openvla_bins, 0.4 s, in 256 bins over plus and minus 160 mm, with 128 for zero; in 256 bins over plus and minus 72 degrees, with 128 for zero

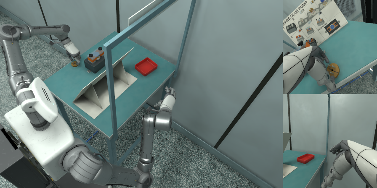R 114 17 1312, -24 -13 96, 64 -77 5, 104, tips 9 -10 133, 25 112 135, 7 113 135, -11 113 131. L -475 -226 1638, -5 60 80, -78 -52 34, 32, tips 14 -18 124, 17 -84 125, 7 -47 80, -11 -43 71. Base. Camera 1220, 5 -60 -80

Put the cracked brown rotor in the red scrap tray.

128 128 128 128 128 128 255 128 128 128 128 128 128 128 128 128 128 128 128 127 133 134 128 128 128 78 128 128 128 128 128 128 128 128 128 128 128 128 128 128 128
